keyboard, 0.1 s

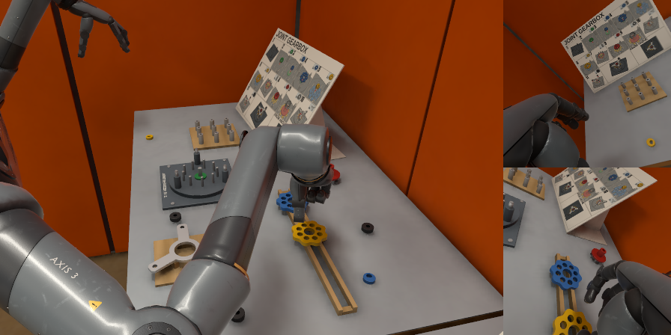R 103 481 634, 0 100 1, 37 -1 93, 19, tips 18 22 108, 26 72 109, 6 43 74, -13 40 66. L -405 301 1117, 0 100 0, -86 0 -51, 96, tips 17 13 122, 29 -106 123, 6 -107 125, -18 -107 121. Base. Camera 559, 0 52 85, 100 0 0

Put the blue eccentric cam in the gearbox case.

R> d19 f3 s18 e2
